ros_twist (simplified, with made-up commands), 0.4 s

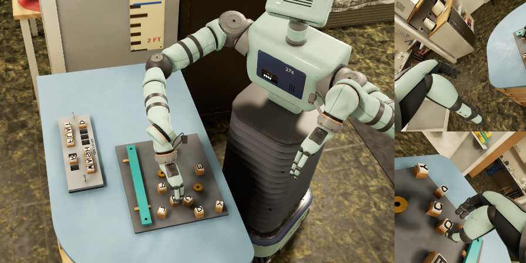R 626 -24 66, 0 0 -100, 47 88 0, 34, tips 13 16 105, 18 62 106, 4 63 105. L 484 284 336, 0 0 -100, -100 0 0, 81, tips 13 10 103, 18 -89 104, 3 -90 105. Base. Camera 1359 541 1308, -57 -39 -72, -63 77 8

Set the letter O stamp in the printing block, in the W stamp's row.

right_twist: {linear: {x: -0.002, y: 0.002, z: -0.069}, angular: {x: 0.00, y: 0.00, z: 0.00}}
right_gripper: {position: 0.034}
right_thumb: {thumb_x: 0.000, thumb_y: 0.000, thumb_z: 0.000}
right_index: {index_x: 0.000, index_y: 0.000, index_z: 0.000}
right_middle: {middle_x: 0.000, middle_y: 0.000, middle_z: 0.000}
left_twist: {linear: {x: 0.000, y: 0.000, z: 0.000}, angular: {x: 0.00, y: 0.00, z: 0.00}}
left_gripper: {position: 0.081}
left_thumb: {thumb_x: 0.000, thumb_y: 0.000, thumb_z: 0.000}
left_index: {index_x: 0.000, index_y: 0.000, index_z: 0.000}
left_middle: {middle_x: 0.000, middle_y: 0.000, middle_z: 0.000}
cmd_vel: {linear: {x: 0.000, y: 0.000}, angular: {z: 0.000}}
